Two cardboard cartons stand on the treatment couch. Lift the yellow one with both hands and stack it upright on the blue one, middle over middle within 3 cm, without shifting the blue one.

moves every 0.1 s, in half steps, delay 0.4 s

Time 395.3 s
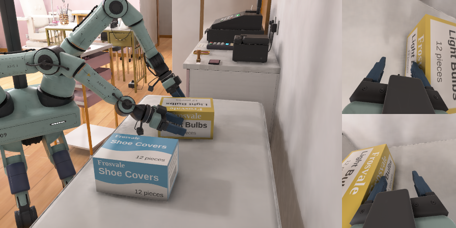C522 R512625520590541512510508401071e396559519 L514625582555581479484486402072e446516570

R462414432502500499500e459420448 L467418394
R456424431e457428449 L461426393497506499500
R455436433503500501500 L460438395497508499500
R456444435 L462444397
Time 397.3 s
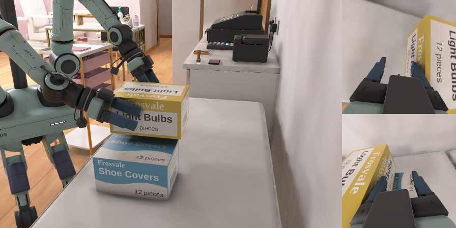C522 R477586451591541502499507400071e366526482 L487587512552581473474485405071e403496556

R499510494 L488510461
hold
hold
hold
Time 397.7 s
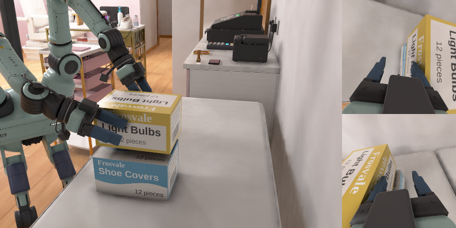C522 R469588432591541500496507400071e364531476 L481589493551581472472485405071e400499544

R508506521 L496506486
R505516520 L495514487
R503522521 L493520488
R503522521 L493520488
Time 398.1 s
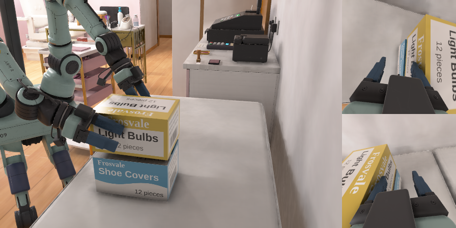C522 R468590429591541499496507400071e364533474 L479591489551581472471485405071e399500541

R506518522 L495516487
R508514521 L496512489
R508508521 L497506488
hold
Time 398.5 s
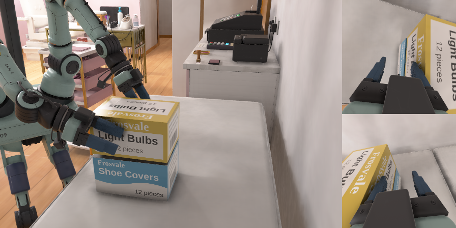C522 R468592429591541499496507400071e364533474 L479594489551581472471485405071e400500540

hold
R511500522503496501500
hold
hold
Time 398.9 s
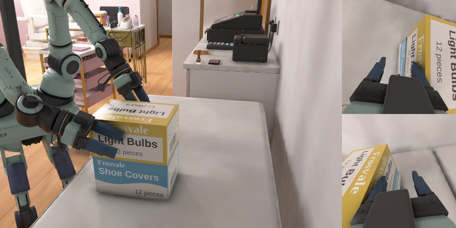C522 R467594429591541499496507400071e364534473 L479595489552581471471485406071e401501539

hold
R505500513502496499500 L499500494
R501500502500498500500 L498500501500500500500
R497500488 L501500513
R493500474503494501500 L503500528500502500500
R485492463 L501494541
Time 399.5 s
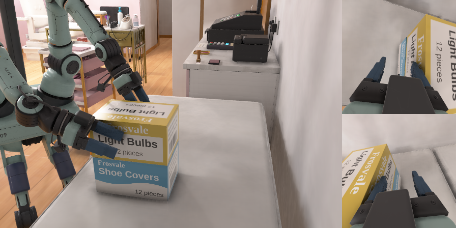C522 R467595429591541499495507400071e364534473 L479596489552580471471484406071e401501539

R474484457503496501520 L498484550500502500520
R461464458 L482466555
R447448459 L469450561
R436434464 L455436562
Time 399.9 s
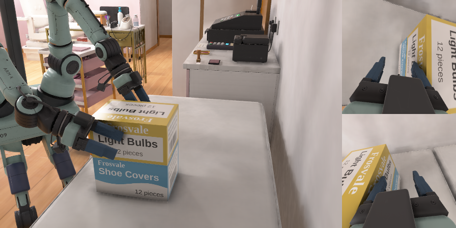C522 R467594428591541500496507400074e365535472 L479595491552580471471484406074e401500541

R431432471 L451432558
R438436482 L452434548
R445444486 L459442536
R458456492 L469454526
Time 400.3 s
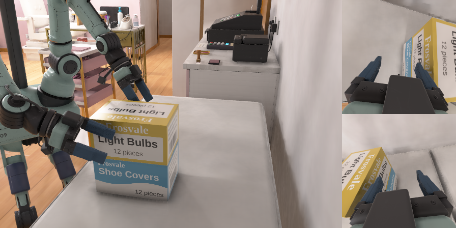C522 R462590420591541502498508400094e362535470 L477591500551580470470484406094e398497550

R469468495 L480466517
R483480499 L489480509
L495490503
hold
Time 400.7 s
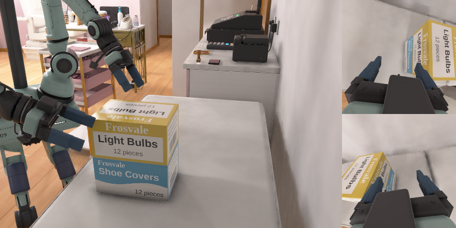C522 R451579416591541502498508400094e355528471 L469580508551580470470484406094e386494562

hold
hold
hold
hold
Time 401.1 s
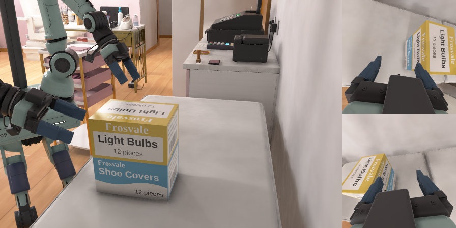C522 R447575416591541502498508400094e352525471 L466576510552580470470484406094e381494565

hold
hold
hold
hold
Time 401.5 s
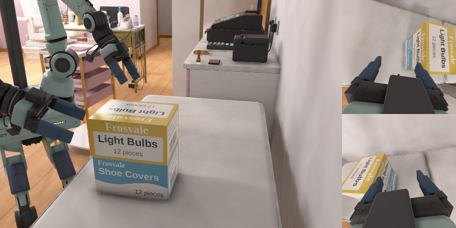C522 R447575416591541502498508400094e352525471 L466576510552580470470484406094e381494565

hold
hold
hold
hold
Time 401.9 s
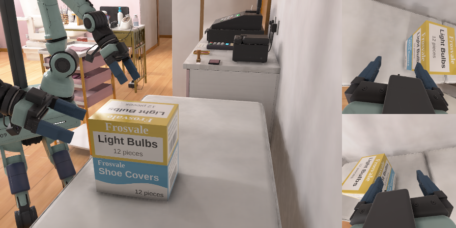C522 R447575416591541502498508400094e352525471 L466576510552580470470484406094e381494565

done
